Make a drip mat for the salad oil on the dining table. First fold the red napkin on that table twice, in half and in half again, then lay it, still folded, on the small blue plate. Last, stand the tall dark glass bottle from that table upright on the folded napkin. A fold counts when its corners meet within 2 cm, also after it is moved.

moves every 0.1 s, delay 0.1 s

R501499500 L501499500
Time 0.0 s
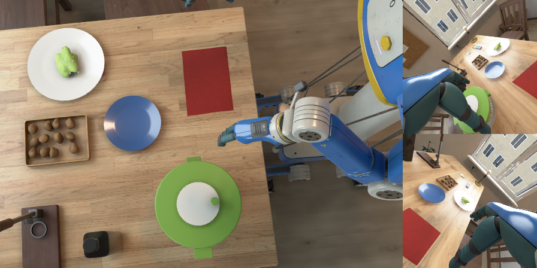C578 R504783403500600500400500491096t515488623i521606624m504606625e597768437 L528767307500600500600500509096t515512623i521394624m504394625e612770285

R501501500 L501501500
R501507500e500509500 L501508500e500509500
R501516500e500518500 L501516500e500518500
R501524500e501523500 L501524500e502523500
R501526500e502522500 L501525500e504522500
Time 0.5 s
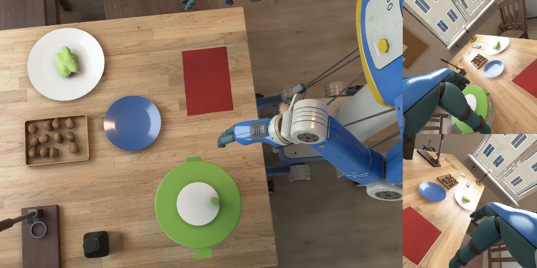C578 R504788403500600500400500491096t515488623i521606624m504606625e597771437 L528772307500600500600500509096t515512623i521394624m504394625e612773285

R501524500e502522500 L501524500e503522500
R501520500e500522500 L501520500e500521500
R501518500e499521500 L501518500e499521500
R501517499e499521500 L501517499e498521500
R501513499e497521500 L501514499e495521500
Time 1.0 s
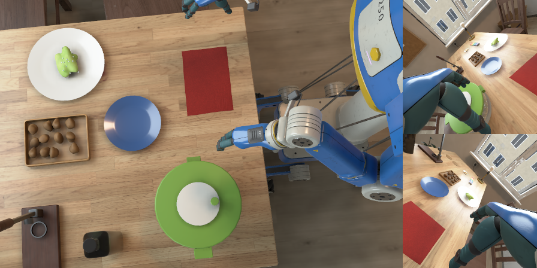C578 R504799403500600500400500491096t515488623i521606624m504606625e598782437 L527783307500600500600500509096t515512623i521394624m504394625e613784285

R501506500e497514500 Le495514500
L501500500
hold
hold
hold
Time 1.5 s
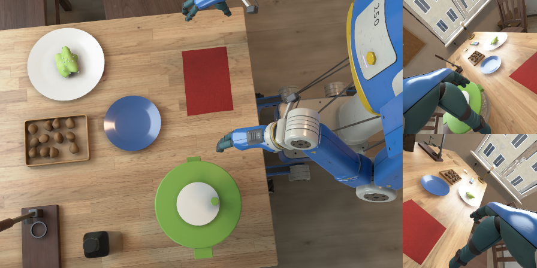C578 R504803403500600500400500491096t515488623i521606624m504606625e597788437 L527787307500600500600500509096t515512623i521394624m504394625e611790285

hold
B498497501
B492487502
B483473504
B476462507
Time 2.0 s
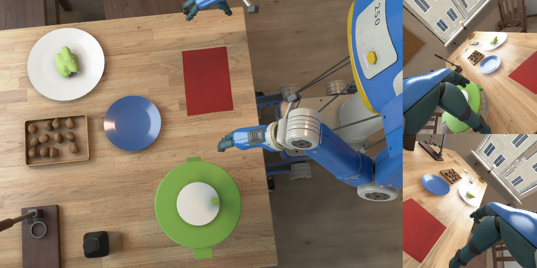C578 R504803403501600500400501491096t515488623i521606624m504606625e598788439 L528787307500600501600499509096t515512623i521394624m504394625e613790287

B473456508
B473455508
B475459507
B481470505
B489484503
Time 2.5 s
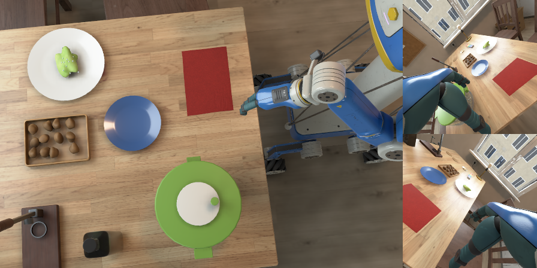C578 R516803429500600499401500488096t515488623i521606624m504606625e607788462 L543786333500600499599500512096t515512623i521394624m504394625e626790310

hold
hold
hold
hold
hold
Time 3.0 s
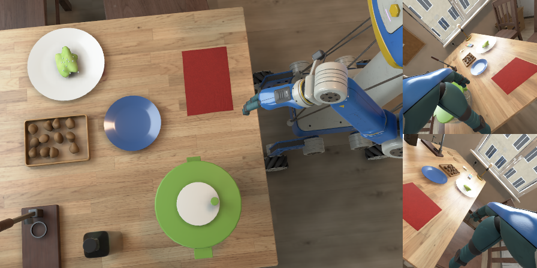C578 R517803427500600500401500487096t515488623i521606624m504606625e608788465 L544787332500600500599500513096t515512623i521394624m504394625e629790314

hold
hold
hold
hold
hold
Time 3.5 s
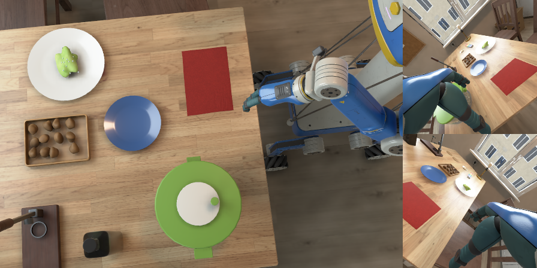C578 R517803429500600499401500487096t515488623i521606624m504606625e609788466 L544787334500600500599500513096t515512623i521394624m504394625e629790314

R503504490499495508500t500505501i500495501m500494500 L497509504500505503500t500495501i500505501m500506500
R504511483497491516500t500512501i500488501m500488500 L493518510500509507500t500489501i500512501m500512500
R506514480496489520500t500512501i500486501m500488500 L492523512500511509500t500488501i500514501m500512500
R506513480496490520500t500512500i500489500m500488500 L492523512500511510500t500487500i500511500m500512500
R505514479495490519500t500512500i500489500m500488500 L491524512501510512500t500488500i500511500m500512500
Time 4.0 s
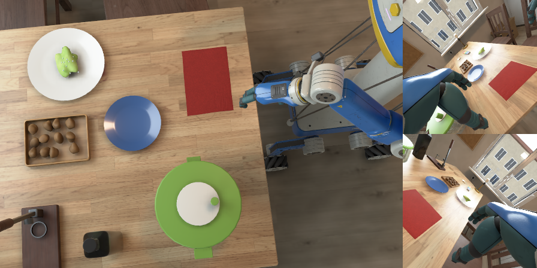C578 R517807422480598494405479476078t515500624i521592626m504594625e619788467 L540794337491600500600509500079t515500624i521408626m504406625e635789313

R503515479495490517500t500512500i500489500m500488500 L490524512502509513500t500488500i500511500m500512500
R503515479495491516500t500512500i500489500m500488500 L490524512502509513500t500488500i500511500m500512500
R503515480495492516500t500511500i500488500m500488500 L490524512501508513500t500489500i500512500m500512500
R503515479495493515500t500510500i500493500m500489500 L491524511502507514500t500490500i500507500m500511500
R503514480495494514500t500508500i500494500m500495500 L491524511503506516500t500492500i500506500m500505500
